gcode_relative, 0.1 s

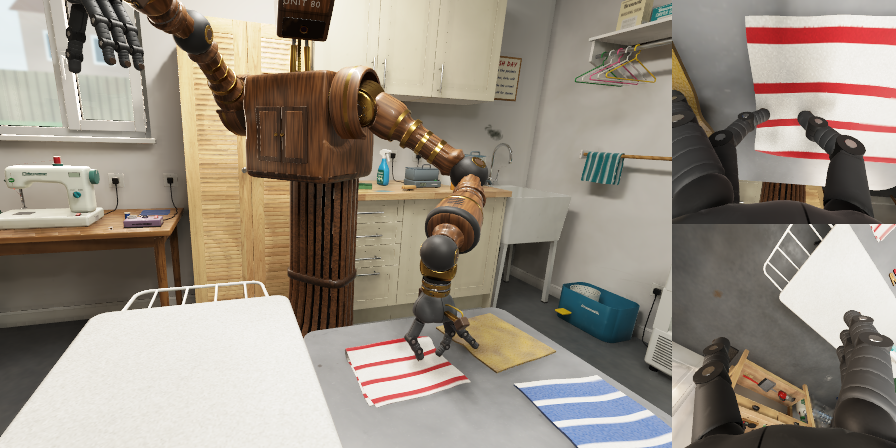R 676 14 1334, 0 0 -100, 0 100 0, 126, tips 0 -75 145, 23 74 147, 0 74 147, -23 74 147. L 333 544 762, -2 1 -100, 73 -69 -2, 32, tips 0 25 145, 23 -103 129, 0 -24 147, -23 -102 129. Camera 1038 668 1220, -86 -45 -24, -47 88 3

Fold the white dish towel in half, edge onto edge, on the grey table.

G4 P0
